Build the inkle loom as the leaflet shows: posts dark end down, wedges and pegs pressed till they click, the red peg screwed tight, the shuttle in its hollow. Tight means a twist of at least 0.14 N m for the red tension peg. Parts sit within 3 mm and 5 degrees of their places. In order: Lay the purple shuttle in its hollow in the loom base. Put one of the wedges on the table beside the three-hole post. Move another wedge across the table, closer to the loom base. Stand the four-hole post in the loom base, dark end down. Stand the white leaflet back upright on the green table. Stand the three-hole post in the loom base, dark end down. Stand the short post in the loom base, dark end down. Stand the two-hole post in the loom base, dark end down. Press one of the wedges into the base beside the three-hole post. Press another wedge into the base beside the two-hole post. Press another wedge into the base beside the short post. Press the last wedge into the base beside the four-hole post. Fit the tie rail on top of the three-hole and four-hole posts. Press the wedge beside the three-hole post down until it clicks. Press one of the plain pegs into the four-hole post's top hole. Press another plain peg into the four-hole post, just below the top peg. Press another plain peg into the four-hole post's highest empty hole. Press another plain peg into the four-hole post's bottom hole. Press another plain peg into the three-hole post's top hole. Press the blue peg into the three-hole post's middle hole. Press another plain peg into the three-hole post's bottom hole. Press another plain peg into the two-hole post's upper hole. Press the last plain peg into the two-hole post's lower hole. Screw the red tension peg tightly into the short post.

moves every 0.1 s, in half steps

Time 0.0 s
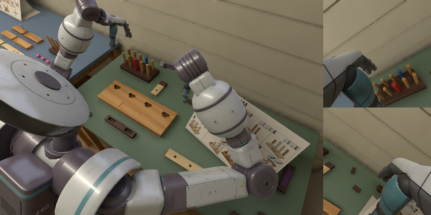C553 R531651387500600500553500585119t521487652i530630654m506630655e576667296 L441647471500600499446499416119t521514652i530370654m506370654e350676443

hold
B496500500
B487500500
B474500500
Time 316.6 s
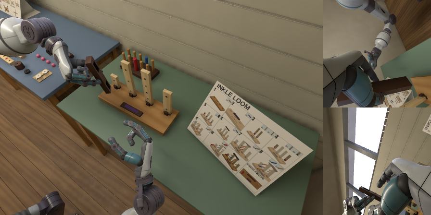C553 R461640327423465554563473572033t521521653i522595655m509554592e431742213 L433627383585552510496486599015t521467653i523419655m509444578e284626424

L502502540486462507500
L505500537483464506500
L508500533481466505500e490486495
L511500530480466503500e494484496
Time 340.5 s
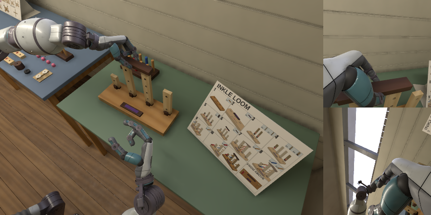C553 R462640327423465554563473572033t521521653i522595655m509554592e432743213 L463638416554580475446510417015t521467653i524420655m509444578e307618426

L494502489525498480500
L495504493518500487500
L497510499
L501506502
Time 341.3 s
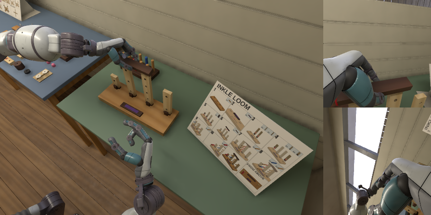C553 R461640327423465554563473572033t521521653i522595655m509554592e431743213 L463639416560578483447523418015t522467653i524420655m509444578e303620426

L503502507
L504502505494500502500
L504504505488500507500t505472491
L504504505481500511500
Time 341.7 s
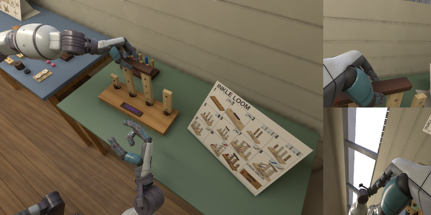C553 R461640327423465554563473572033t521521653i522595655m509554592e431743213 L464640417559578480447519417015t522467653i524420655m509444578e304620426

L504506505480500514500
L504508505482500513500
L503512503483500513500e516490498
L501514502488500509500e508494499
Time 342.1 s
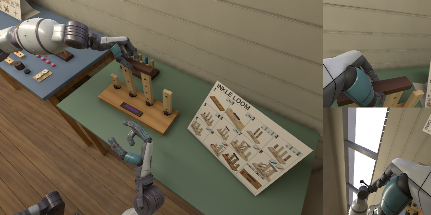C553 R461640327423465554563473572033t521521653i522595655m509554592e431743213 L464640417551580468446502416015t524467653i524420655m509444578e307618426

L500500500504500499500e496506501
Le496508501
hold
hold
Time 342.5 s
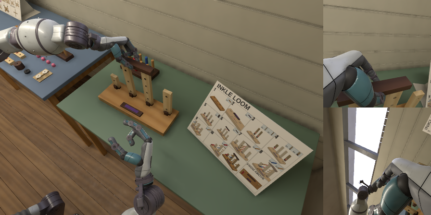C553 R461640327423465554563473572033t521521653i522595655m509554592e431742213 L464640417552580471446505416015t523467653i524420655m509444578e307618426

hold
hold
L501498502
L501494502
L500488500496500501500
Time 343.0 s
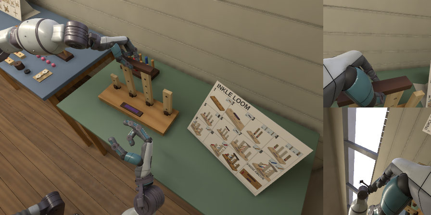C553 R462640327423465554563473572033t521521653i522595655m509554592e431742213 L464640418552580471446504416015t523467653i524420655m509444578e307618426

L499486498493500503500
L497488499493500505500
L497494499495500504500
hold
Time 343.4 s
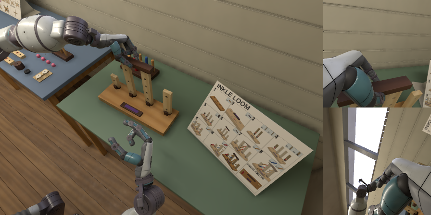C553 R462640327423465554563473572033t521521653i522595655m509554592e431742213 L464638417550580467446499416015t523467653i524420655m509444578e308617426

L500500500498500501500
hold
hold
hold
L499498498504502499500
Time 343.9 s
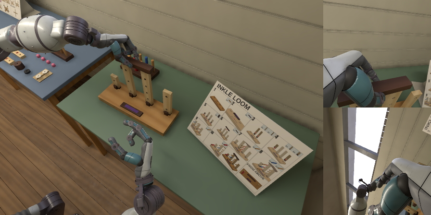C553 R462640327423465554563473572033t521521653i522595655m509554592e431742213 L464638417550580467446499416015t523467653i524420655m509444578e308617426

L497498497511504496500
L495500493516504492500
L495500493520504490500
L495502493521502488500e481506501
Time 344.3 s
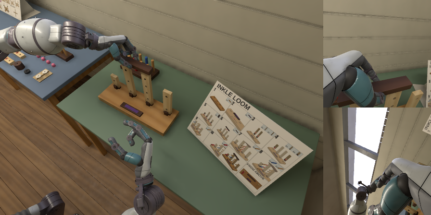C553 R461640327423465554563473572033t521521653i522595655m509554592e431742213 L463638416553581475444512418015t523467653i524420655m509444578e306618426

L495504493524502485500e475508501
L495506493522500485500
L496506495t502472492
L499504498
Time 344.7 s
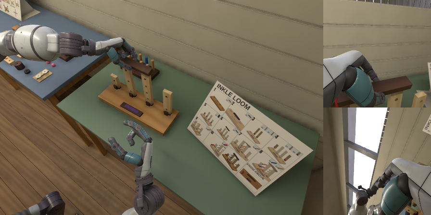C553 R461640327423465554563473572033t521521653i522595655m509554592e432743213 L462639416560579484445525420015t523467653i524420655m509444578e303620426

L500504500
L501504504
L502502506
L504500505
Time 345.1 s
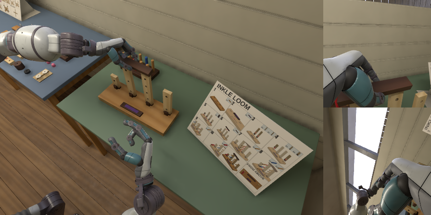C553 R461640327423465554563473572033t521521653i522595655m509554592e432743213 L463640417560579484445525420015t522467653i524420655m509444578e303621426

L504500505
L504502505497500503500
L504502505491500505500
L504504505485502510500
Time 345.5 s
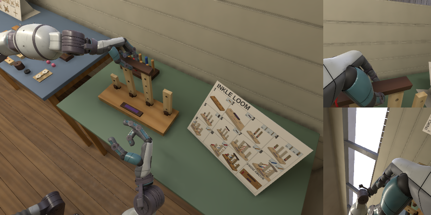C553 R461640327423465554563473572033t521521653i522595655m509554592e432743213 L463640417558579482445522420015t522467653i524420655m509444578e304620426

L504506505482500513500
L504508505480500514500
L504512505482500513500
L501514504485500510500e510490498
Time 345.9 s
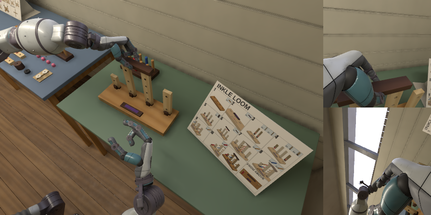C553 R461640327423465554563473572033t521521653i522595655m509554592e432743213 L464640418550581470443505418015t523467653i524420655m509444578e307619426

L499500498507500495500e494500500
Le492508501
hold
hold
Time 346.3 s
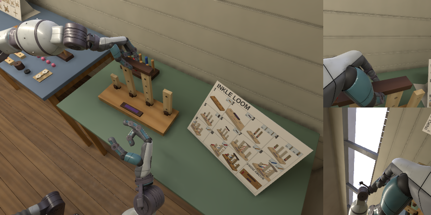C553 R461640327423465554563473572033t521521653i522595655m509554592e432743213 L464640417553581473443510418015t523467653i524420655m509444578e306619426

hold
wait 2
L500496500
L502492499498500501500
L502490499495500504500
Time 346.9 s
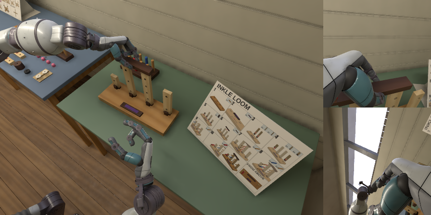C553 R462640327423465554563473572033t521521653i522595655m509554592e432743213 L464639417552581473443509418015t522467653i524420655m509444578e306619426

L502490499492500507500
L499492498490500508500
L500494500491500505500
hold
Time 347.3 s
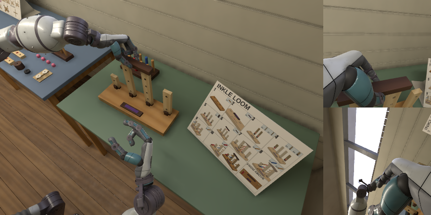C553 R462640327423465554563473572033t521521653i522595655m509554592e432743213 L464638417549581468443502418015t522467653i524420655m509444578e308618426

hold
hold
L497500497505498496500
L495498493514496491500
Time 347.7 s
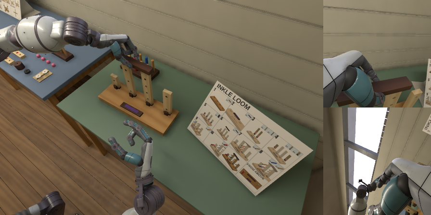C553 R462640327423465554563473572033t521521653i522595655m509554592e432743213 L464638417550581470444504417015t522467653i524420655m509444578e308618426

L492500490522496483500
L492502490527498481500e475508501
L495506491522500485500
L498504494512500491500
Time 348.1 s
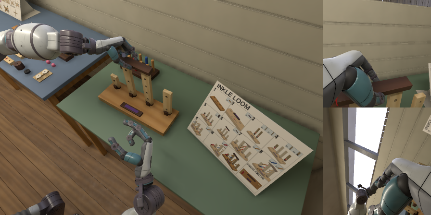C553 R461640327423465554563473572033t521521653i522595655m509554592e432743213 L463638416559579483446523419015t522467653i524420655m509444578e304619426

L500508500
L501506502
hold
L501500504
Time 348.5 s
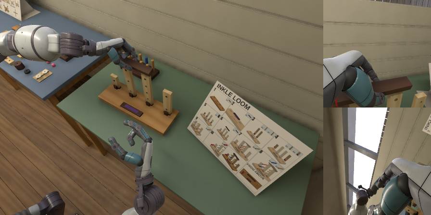C553 R462640327423465554563473572033t521521653i522595655m509554592e431743213 L463639416560579484446524419015t522467653i524420655m509444578e303620426

L504500505
L505500507
L504502505496500501500
L504502505491500505500
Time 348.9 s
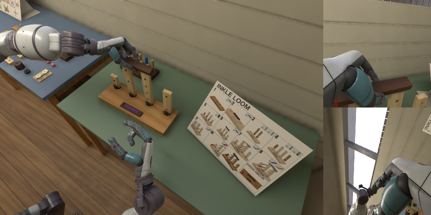C553 R462640327423465554563473572033t521521653i522595655m509554592e431743213 L464639417559579482446522419015t522467653i524420655m509444578e304620426

L503504503485500510500
L504504505482500513500
L502506506480502514500
L502510506482500513500
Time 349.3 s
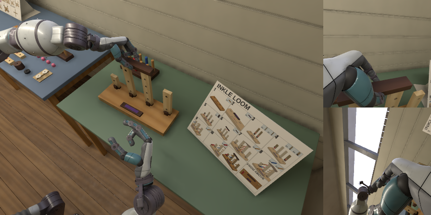C553 R461640327423465554563473572033t521521653i522595655m509554592e431743213 L464640417552580472444507417015t523467653i524420655m509444578e307619426

L501512504485500510500
L501500502500500500500
hold
hold
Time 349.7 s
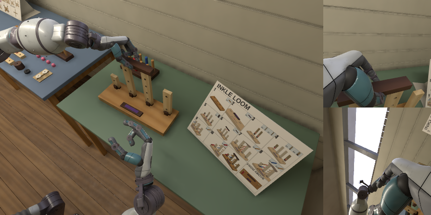C553 R462640327423465554563473572033t521521653i522595655m509554592e431743213 L464640418551580470444505417015t523467653i524420655m509444578e307619426

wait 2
L500502500
hold
L500498500
L500496500
L500492500498500501500
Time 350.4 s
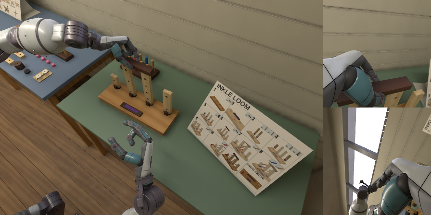C553 R462640327423465554563473572033t521521653i522595655m509554592e431743213 L464640418551581470445505417015t522467653i524420655m509444578e307619426

L499488498496500501500
L499488496495502504500
L499492496495502504500
L499496498494500502500
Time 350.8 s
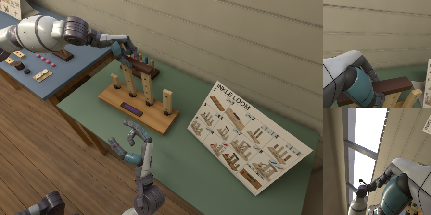C553 R461640327423465554563473572033t521521653i522595655m509554592e431743213 L464638417550581468444501417015t522467653i524420655m509444578e308618426

hold
hold
hold
L498500501504500499500
L497502497514500493500
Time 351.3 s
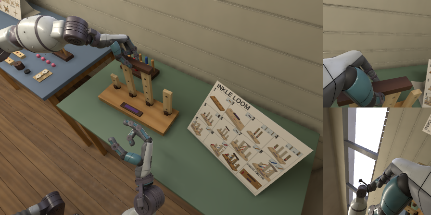C553 R462640327423465554563473572033t521521653i522595655m509554592e431743213 L464638417550580468444502417015t522467653i524420655m509444578e308618426

L493504494525500486500
L492504490529500481500e473512502
L492504490525500482500e475510501
L497506493515500488500
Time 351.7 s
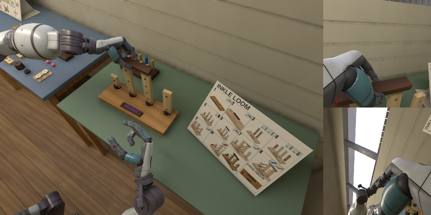C553 R461640327423465554563473572033t521521653i522595655m509554592e431742213 L462639416559579483446523419015t522467653i524420655m509444578e303620426

L499508498t504471491
L503506501
hold
L501500504
